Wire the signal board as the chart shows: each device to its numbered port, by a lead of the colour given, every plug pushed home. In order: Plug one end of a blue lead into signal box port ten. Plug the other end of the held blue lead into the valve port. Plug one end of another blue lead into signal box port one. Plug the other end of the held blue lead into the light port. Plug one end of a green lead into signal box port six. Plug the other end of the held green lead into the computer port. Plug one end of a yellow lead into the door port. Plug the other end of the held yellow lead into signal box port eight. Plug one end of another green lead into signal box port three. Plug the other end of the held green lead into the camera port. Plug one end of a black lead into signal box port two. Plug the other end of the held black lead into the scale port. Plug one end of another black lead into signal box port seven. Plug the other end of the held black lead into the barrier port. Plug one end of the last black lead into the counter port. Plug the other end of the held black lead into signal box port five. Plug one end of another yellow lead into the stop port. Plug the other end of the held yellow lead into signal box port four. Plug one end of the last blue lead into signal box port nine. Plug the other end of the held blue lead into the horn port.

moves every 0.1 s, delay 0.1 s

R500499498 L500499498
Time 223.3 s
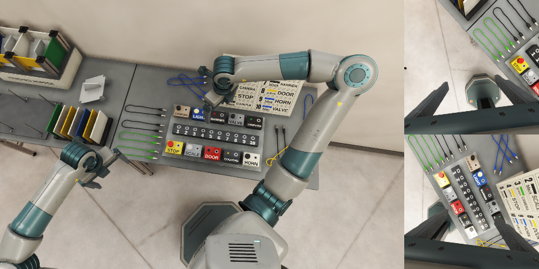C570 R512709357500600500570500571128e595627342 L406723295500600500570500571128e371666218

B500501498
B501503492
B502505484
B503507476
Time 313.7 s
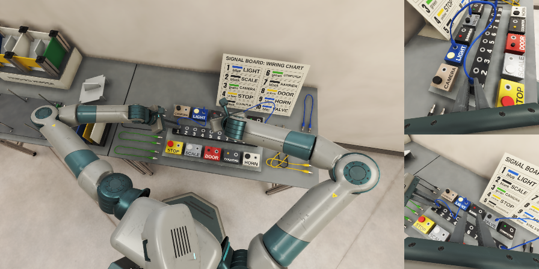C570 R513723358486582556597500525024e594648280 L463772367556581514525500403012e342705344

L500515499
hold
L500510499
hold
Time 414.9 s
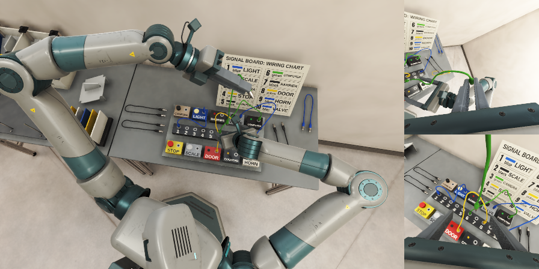C570 R522727343485582555596500527100e610667272 L527638338585551485546415474012e386613333

hold
hold
hold
hold
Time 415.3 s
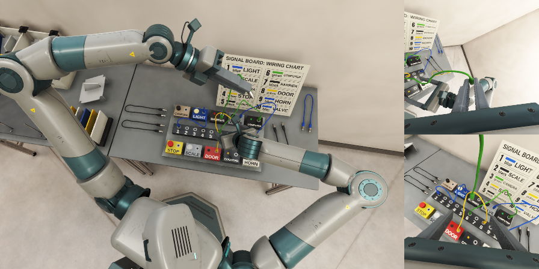C570 R522727343485582555596500527100e610667272 L527638338585551485546415474012e386613333

hold
hold
hold
hold
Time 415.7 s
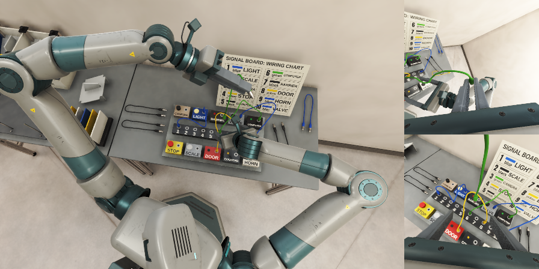C570 R522727343485582555596500527100e610667272 L527638338585551485546415474012e386613333

hold
hold
hold
hold
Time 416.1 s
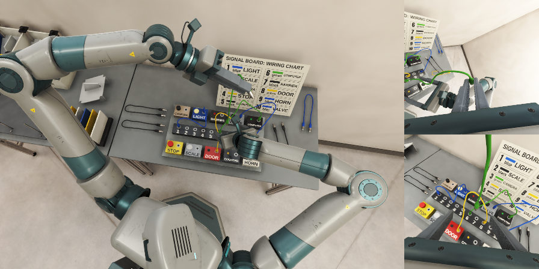C570 R522727343485582555596500527100e610667272 L527638338585551485546415474012e386613333

hold
hold
hold
hold
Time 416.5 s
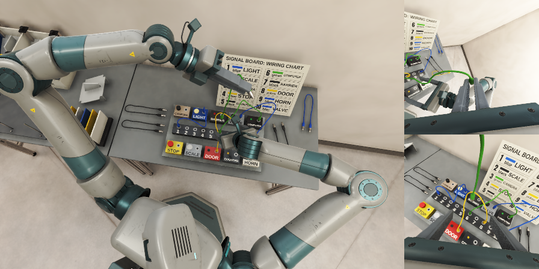C570 R522727343485582555596500527100e610667272 L527638338585551485546415474012e386613333

hold
hold
hold
hold
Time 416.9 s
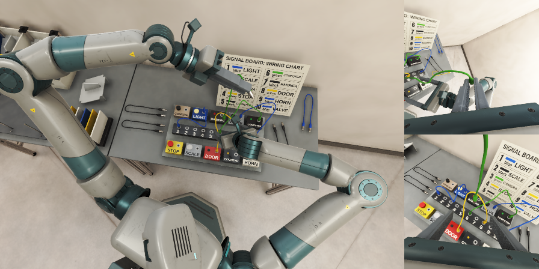C570 R522727343485582555596500527100e610667272 L527638338585551485546415474012e386613333

hold
hold
hold
hold
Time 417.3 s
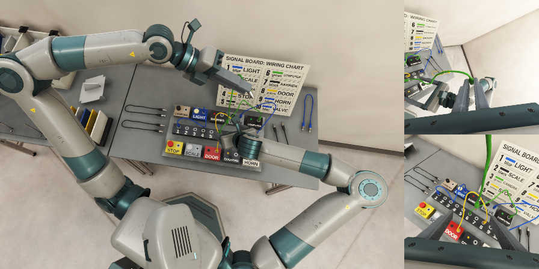C570 R522727343485582555596500527100e610667272 L527638338585551485546415474012e386613333

hold
hold
hold
hold
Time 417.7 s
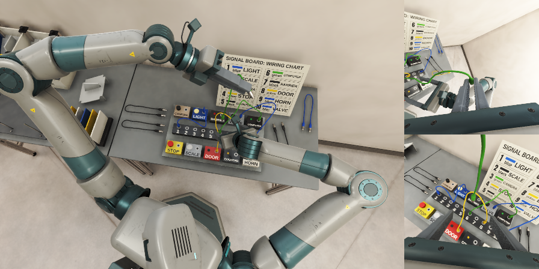C570 R522727343485582555596500527100e610667272 L527638338585551485546415474012e386613333

hold
hold
hold
hold
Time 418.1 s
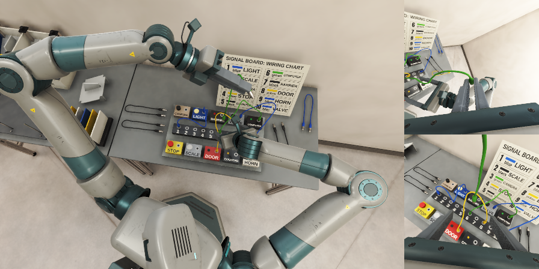C570 R522727343485582555596500527100e610667272 L527638338585551485546415474012e386613333

hold
hold
hold
R496494518
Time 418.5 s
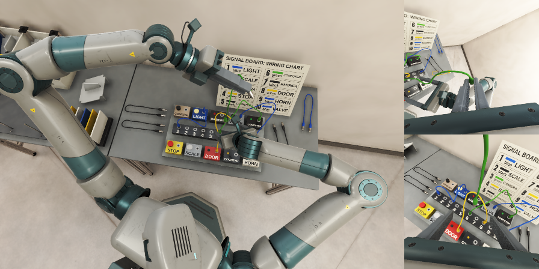C570 R522727343485582555596500527100e610667272 L527638338585551485546415474012e386613333

R493489537
R489485551
R488485551501500500460
R493489539501500500460
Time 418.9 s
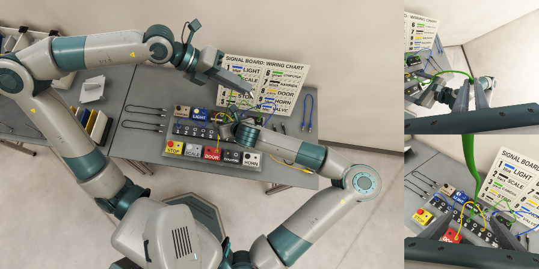C570 R520724354485582555596500527100e606667277 L527638338585551485546415474012e386613333

R501493524501500500460 L500499498
R509496512501500500460e501500499
R514498505501500500466
R518499500
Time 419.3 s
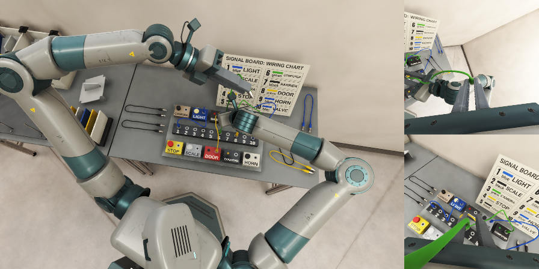C570 R520722363484582555596500527018e602666281 L527638338585551485546415474012e386613333

R517502496
R512508490
R504515487
R498517487
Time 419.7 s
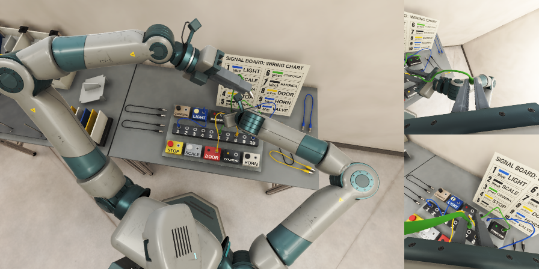C570 R525724362485582555596500527018e605667278 L527638338585551485546415474012e386613333

R492516490
R489512492
R487508494
hold
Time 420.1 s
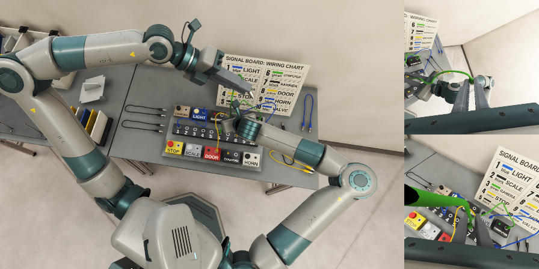C570 R523729359485582555596500527018e606670278 L527638338585551485546415474012e386613333

R494501497
hold
R499499498500500500482
hold
